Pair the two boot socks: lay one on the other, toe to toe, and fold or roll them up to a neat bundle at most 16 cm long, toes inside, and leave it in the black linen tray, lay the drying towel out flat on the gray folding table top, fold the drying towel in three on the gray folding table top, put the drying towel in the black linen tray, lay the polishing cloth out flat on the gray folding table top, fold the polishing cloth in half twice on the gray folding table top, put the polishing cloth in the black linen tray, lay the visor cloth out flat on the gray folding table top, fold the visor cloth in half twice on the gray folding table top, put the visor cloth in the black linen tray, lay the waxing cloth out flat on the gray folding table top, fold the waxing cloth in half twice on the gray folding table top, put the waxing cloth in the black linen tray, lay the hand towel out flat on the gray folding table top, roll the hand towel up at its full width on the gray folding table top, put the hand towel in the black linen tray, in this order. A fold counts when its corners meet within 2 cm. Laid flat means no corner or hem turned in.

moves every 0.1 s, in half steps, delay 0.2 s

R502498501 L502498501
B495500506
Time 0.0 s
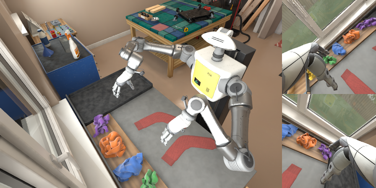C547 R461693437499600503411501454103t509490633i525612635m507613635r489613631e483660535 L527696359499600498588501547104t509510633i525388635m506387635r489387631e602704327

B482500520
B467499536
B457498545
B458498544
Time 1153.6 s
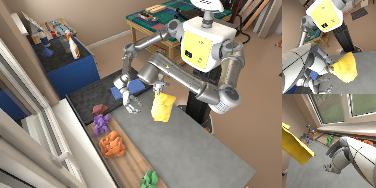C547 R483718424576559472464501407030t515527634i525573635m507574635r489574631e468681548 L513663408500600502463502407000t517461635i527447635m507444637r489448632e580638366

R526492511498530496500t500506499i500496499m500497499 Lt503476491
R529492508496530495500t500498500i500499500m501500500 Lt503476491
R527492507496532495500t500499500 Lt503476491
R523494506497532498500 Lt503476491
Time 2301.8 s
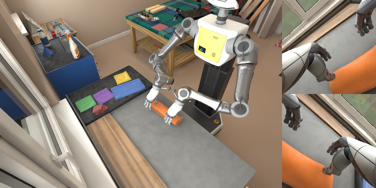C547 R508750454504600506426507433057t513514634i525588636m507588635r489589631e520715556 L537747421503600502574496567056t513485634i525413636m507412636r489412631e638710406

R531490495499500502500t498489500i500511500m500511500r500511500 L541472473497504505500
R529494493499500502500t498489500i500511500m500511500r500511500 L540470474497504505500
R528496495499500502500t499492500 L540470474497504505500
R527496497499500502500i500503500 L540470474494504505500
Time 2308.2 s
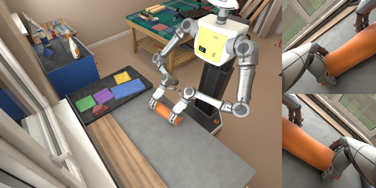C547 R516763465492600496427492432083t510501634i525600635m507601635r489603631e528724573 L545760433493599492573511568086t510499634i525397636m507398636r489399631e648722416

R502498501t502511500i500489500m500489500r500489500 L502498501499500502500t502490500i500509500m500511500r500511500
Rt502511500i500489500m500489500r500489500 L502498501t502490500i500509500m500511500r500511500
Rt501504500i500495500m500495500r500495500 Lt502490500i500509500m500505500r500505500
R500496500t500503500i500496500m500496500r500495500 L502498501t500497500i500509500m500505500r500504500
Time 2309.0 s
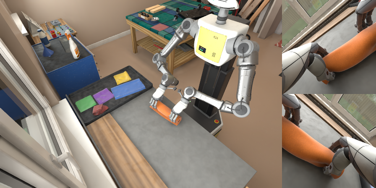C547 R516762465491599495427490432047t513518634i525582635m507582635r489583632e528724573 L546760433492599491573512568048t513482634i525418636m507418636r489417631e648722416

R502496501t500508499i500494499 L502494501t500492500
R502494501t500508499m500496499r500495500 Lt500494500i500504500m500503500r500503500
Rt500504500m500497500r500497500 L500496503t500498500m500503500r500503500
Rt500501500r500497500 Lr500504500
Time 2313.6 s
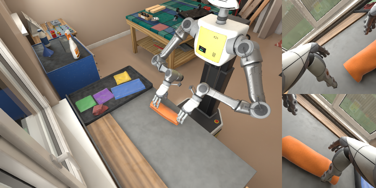C547 R524746457496600499427496432098t509494634i525609636m507608635r489609632e525720559 L559735415491599492577512563098t509506634i525391635m507392635r489391631e663706400

R520498485e503498475 L536482462497514505500e564446479
R520498485500500500500 L536480462498514503500
R519500484 L538480460498514503500
R517498483 L538482460498514503500
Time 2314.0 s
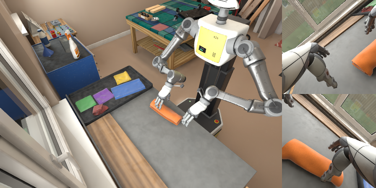C547 R528746453497600500427497432098t509494634i525609636m507608635r489609632e527721554 L566731406488599491582516555098t509506634i525391635m507392635r489391631e677696396

R514498488 L533488467498512503500
R511498491 L523492477498508503500
L511494488
hold
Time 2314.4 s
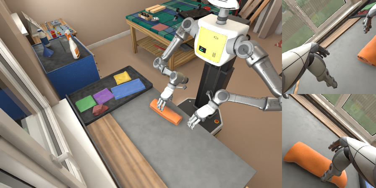C547 R532746450496600500427497432098t509494634i525609636m507608635r489609632e528721550 L573728399485598490587518547098t509506634i525391635m507392635r489391631e690684394

hold
hold
hold
hold
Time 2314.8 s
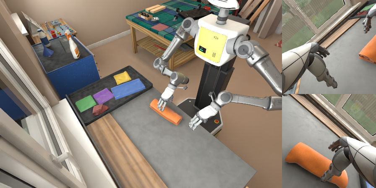C547 R532746449496600500427497432098t509494634i525609636m507608635r489609632e529721549 L575728396484598490588519544098t509506634i525391635m507392635r489391631e692682394

L501498506
hold
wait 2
R500508503t500498500i500502500m500502500r500502500
R500518503
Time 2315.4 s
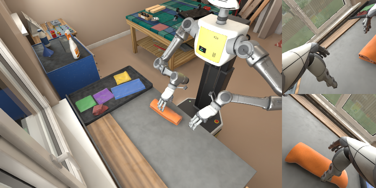C547 R533746449496600500427497432098t509494634i525609636m507608635r489609632e529721549 L575728397484598490587519545098t509506634i525391635m507392635r489391631e692682394

R500528503501500498500
R500534503
R500540503501500498500e504504505
R500540503
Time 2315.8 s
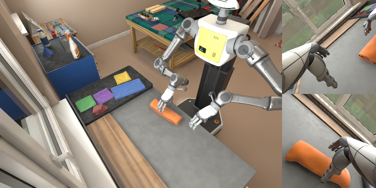C547 R533751449497600501427498432102t509492634i525611635m507610635r489611632e530722550 L575728397484598490587519545098t509506634i525391635m507392635r489391631e692682394

R499540504501500498500
R500540503
R500534503501500498500
R500524503
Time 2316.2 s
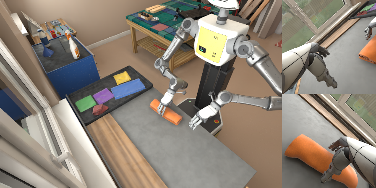C547 R533760449498600502427500432102t509492634i525611635m507610635r489611632e531724552 L575728397484598490587519545098t509506634i525391635m507392635r489391631e692682394

R500512503
hold
hold
hold
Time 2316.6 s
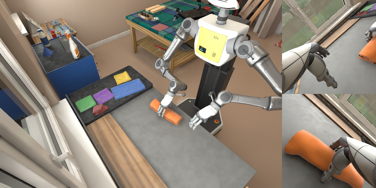C547 R533764449499600502427501432102t509492634i525611635m507610635r489611632e533725552 L575728397484598490587519545098t509506634i525391635m507392635r489391631e692682394

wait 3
R499496504
hold
R500498503
hold
Rt500502500m500498500r500499500
Rt501505500i500496500m500494500r500496500
R502498504t501508500i500493500m500491500r500492500
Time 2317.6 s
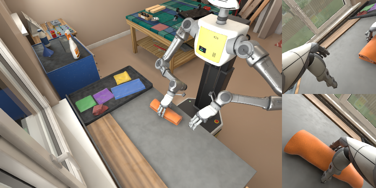C547 R532764449499600502427501432102t509492634i525611635m507610635r489611632e533725553 L575728397484598490587519545098t509506634i525391635m507392635r489391631e692682394

Rt502510500i500491500m500489500r500490500
R500498503t502510500i500490499m500489500r500489500
Rt502511500i500490500m500489500r500489500
Rt502511500i500489500m500489500r500489500
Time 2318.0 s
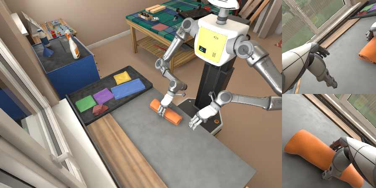C547 R533764449499600502427500432082t511502634i525602636m507600635r489601632e533725553 L575728397484598490587519545098t509506634i525391635m507392635r489391631e692682394

Rt502511500i500489500m500489500r500489500
Rt502511500i500489500m500489500r500489500
Rt502510500i500489500m500489500r500489500
R500496503t501509500i500489500m500489500r500489500
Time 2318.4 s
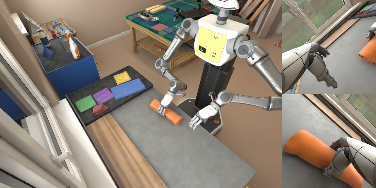C547 R533764449499600502427500432056t513515634i525588635m507586635r489587632e533725553 L575728397484598490587519545098t509506634i525391635m507392635r489391631e692682394

Rt501509500i500489500m500495500r500494500
R500496503t501507500i500495500m500495500r500495500
R500496503t500503500i500496500
R500494503t500499500i500499500m499500500r500497500
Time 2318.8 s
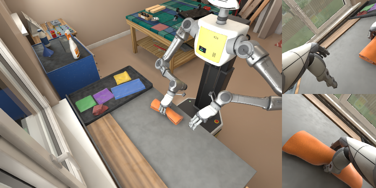C547 R533764449499600502427500432034t514525634i525576636m507575635r489576632e533725553 L575728397484598490587519545098t509506634i525391635m507392635r489391631e692682394

Rt501512497i499491498m499497499r500495500
R502496501t502525493i498484496m500493498r500494500
Rt503529491i498483495m500491497
Rt501518494i499489497m500494498r500496499
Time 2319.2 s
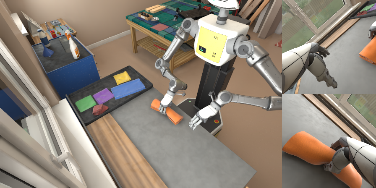C547 R533763449499600502427500432025t515530633i525571635m506573635r489572632e533725553 L575728397484598490587519545098t509506634i525391635m507392635r489391631e692682394

R500498503t500509497i500493498m500496499r500496499
Rt499504499i500495499m500497500
Rt499501500i500496499m500498500r500496500
Rt499500501i500497500m500498500
Rt499499501i500498500m500499500
Rt499499500
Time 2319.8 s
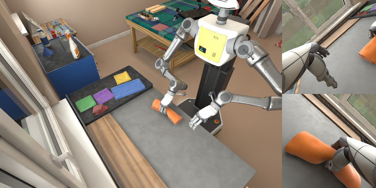C547 R533763449499600502427500432016t516535633i525567635m506569635r489566632e533725553 L575728397484598490587519545098t509506634i525391635m507392635r489391631e692682394

Rm500499500r500497500
Rt500501500i500499500
R500496503t500501500
R500490503
R499484502t500501500
R497478500
